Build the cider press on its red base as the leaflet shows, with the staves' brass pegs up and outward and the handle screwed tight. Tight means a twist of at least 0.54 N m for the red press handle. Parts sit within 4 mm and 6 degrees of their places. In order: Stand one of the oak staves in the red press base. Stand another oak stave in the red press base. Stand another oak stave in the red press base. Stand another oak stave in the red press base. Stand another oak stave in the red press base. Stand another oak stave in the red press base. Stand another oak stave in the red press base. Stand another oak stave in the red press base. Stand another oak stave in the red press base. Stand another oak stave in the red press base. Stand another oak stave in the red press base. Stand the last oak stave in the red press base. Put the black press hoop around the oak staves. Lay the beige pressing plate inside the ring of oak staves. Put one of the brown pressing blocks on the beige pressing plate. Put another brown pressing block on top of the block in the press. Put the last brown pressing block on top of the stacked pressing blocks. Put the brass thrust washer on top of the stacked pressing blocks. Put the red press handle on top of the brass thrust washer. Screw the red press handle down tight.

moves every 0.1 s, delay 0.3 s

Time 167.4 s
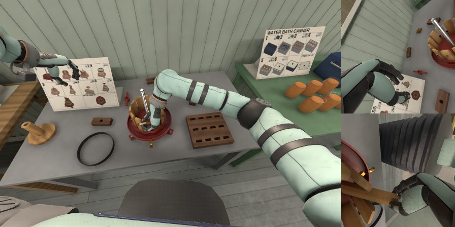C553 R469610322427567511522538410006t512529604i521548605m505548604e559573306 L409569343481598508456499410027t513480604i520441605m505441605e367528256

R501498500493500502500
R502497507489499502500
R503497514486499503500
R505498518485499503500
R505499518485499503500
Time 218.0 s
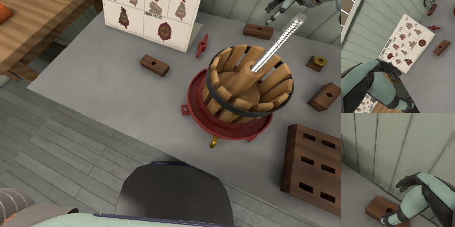C569 R591580385455588514529500596064t513501604i520577605m505578605e600553283 L408509312483598509455500411057t513495604i520426605m506427605e369514247

hold
hold
L500498499
hold
R500498498
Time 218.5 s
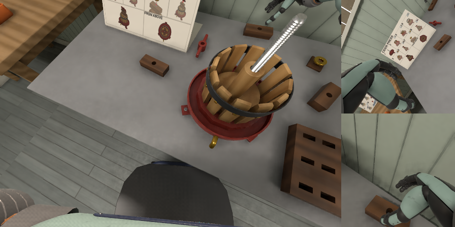C569 R591580385455588514529500596064t513501604i520577605m505578605e600553283 L406509311482598508456499410057t513495604i520426605m506427605e368513244

R500497498
hold
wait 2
R501509497
R501520497500500499500
R501523498
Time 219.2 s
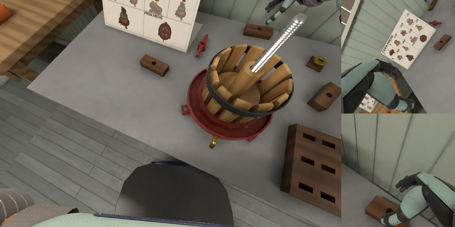C569 R591580384455588514529500596064t513501604i520577605m505578605e600553283 L406509311482598508456499410057t513495604i520426605m506427605e369513244

R500523498
R500521498
R500518498
R499510498
hold
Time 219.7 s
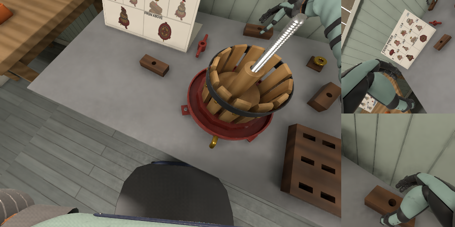C569 R591592384456589514529500596064t513501604i520577605m505578605e599559281 L406509311481598508456499410057t513495604i520426605m506427605e368513244

hold
hold
R501497499t500506500i500494500m500495500
R501497500500500501500
Ri500494500m500495500
R500498499t500505500i500494500m500495500
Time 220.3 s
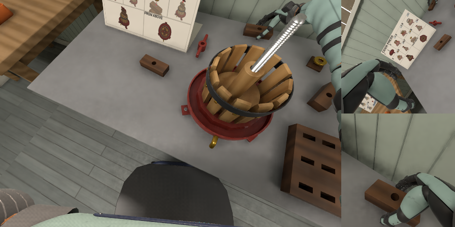C569 R591595384455588514529500596059t513503604i520574605m505576605e599560282 L406509311481598508456499410057t513495604i520426605m506427605e368513244

Rt500505500i500494500m500495500
Rt500505500i500494500m500495500
Rt500505500i500495500m500495500
Ri500495500m500495500
Rt500499500i500500501m500495500
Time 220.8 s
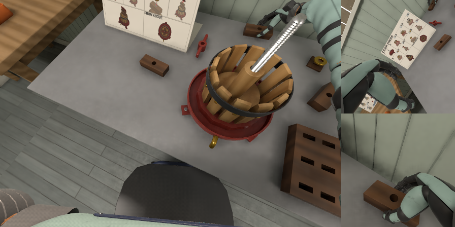C569 R591595385455588514529500596044t513510604i520566605m505568605e598560282 L406509311481598508456499410057t513495604i520426605m506427605e369513244

Ri500501500m500495500
Rt500503500i500498500m500499500
Rt500511499i499495499m500497499
Rt501517498i499492499m500495498
Rt501518497i499492498m500493497
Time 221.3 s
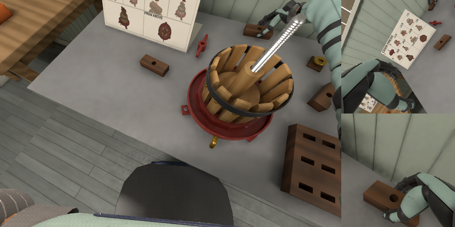C569 R591595385455588514529500596042t513510605i520564605m505564606e598560282 L406509311481598508456499410057t513495604i520426605m506427605e369513244

Rt501518497i499491499m500491498
R499496498
R499493497
R499484497
R497476497
R490472492
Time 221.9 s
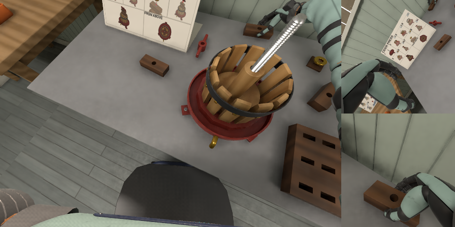C569 R591594384455588514529500596039t513512604i520564606m505564605e599560282 L406509311481598508456499410057t513495604i520426605m506427605e368513244

R482471484
R471470476
R462470470e519490485
R457470466500499500500
R456469464
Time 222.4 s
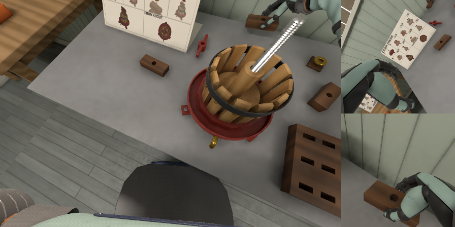C569 R581579377455588514530500595039t513512604i520564606m505564605e606556277 L406509311481598508456499410057t513495604i520426605m506427605e368513244

R456469464
R456470465
R455469465
R455469465
R455469465
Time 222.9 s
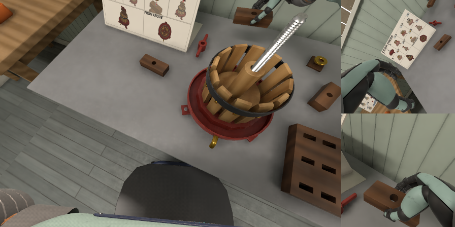C569 R557563358456588515530499596039t513512604i520564606m505564605e612548272 L406508311481598508456499410057t513495604i520426605m506427605e368513245

R455469465
R455469465
R454468465
R454468465
R455469465
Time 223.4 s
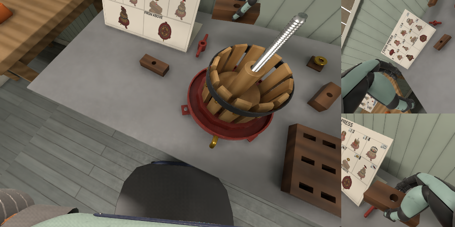C569 R532547340456588515530499596039t513512604i520564606m505564605e608537277 L406509311481598508456499410057t513495604i520426605m506427605e369513245

R459472468
R465475472
R474481478
R483487485
R493493492500499501500
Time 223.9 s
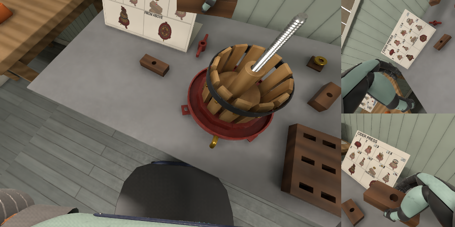C569 R511534325456588514529499596039t513512604i520564606m505564605e594519285 L406509311481598508456499410057t513495604i520426605m506427605e369513245

R499497497
R501498499500499500500
hold
R501498499
R501497499
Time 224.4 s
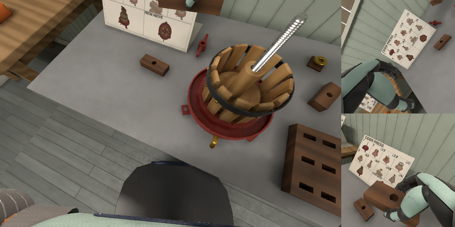C569 R507531321455588514528500596039t513512604i520564606m505564605e590515285 L406509311481598508456499410057t513495604i520426605m506427605e369513245

R501491498e502487494 L500492497501500500500e500494499
R501481497501500500500e503468485 L500482495e500484497
R501473495e503460481 L501473494501500500500e500479502
R501471495e501462483 L501471495e501482511
R501475499e500470487 L501476499e501482509
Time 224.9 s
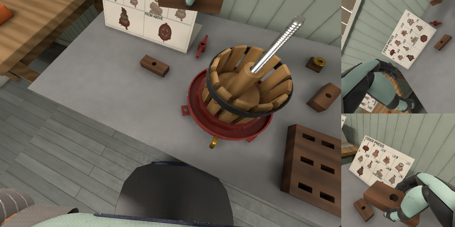C568 R507531323455588514528499596039t513512604i520564606m505564605e591511283 L406508312482598509456500410057t513495604i520426605m506427605e369514245

R501481501e499475490 L501481502e500480502
R501483502e499475490 L502481503e500478500
R502485501e500476491 L502484502e500477496
R502492500e500484494 L501491501500500500500e499483495
R502499500499500501500 L501498500e500494500
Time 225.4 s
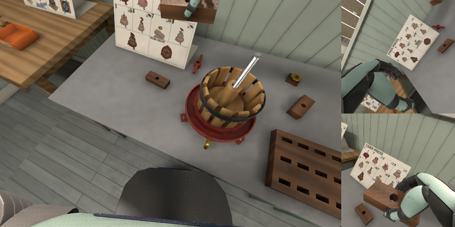C563 R507534332455588514528499596039t513512604i520564606m505564605e592509285 L407512322482598509456500410057t513495604i520426605m506427605e370518256

R501500501 L501501501e501501504
Le501502503
L501497499500500500500
hold
B497497497
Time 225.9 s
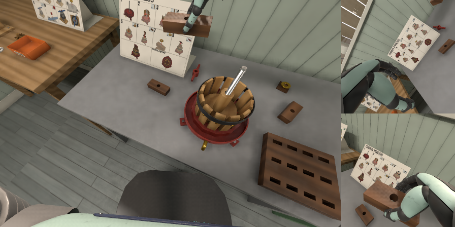C562 R508539336455588513528500596039t513512604i520564606m505564605e592511286 L407516326482598508456500410057t513495604i520426605m506427605e370519257

B488489487
B476478475
B468470467
B465468464
B468471467
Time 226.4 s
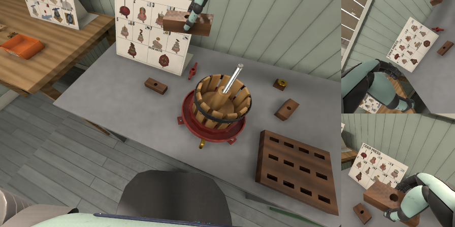C562 R509539335455589513528501596039t513512604i520564606m505564605e595510283 L408517325483598508456499410057t513495604i520426605m506427605e372519255

R496500501500500499500 B476478475
R492501505 B488489487
hold
hold
hold
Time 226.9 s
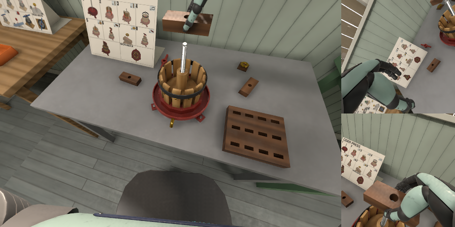C561 R507538337454588514528499596039t513512604i520564606m505564605e590511289 L407515327481598509456500410057t513495604i520426605m506427605e367520260

hold
hold
hold
hold
hold
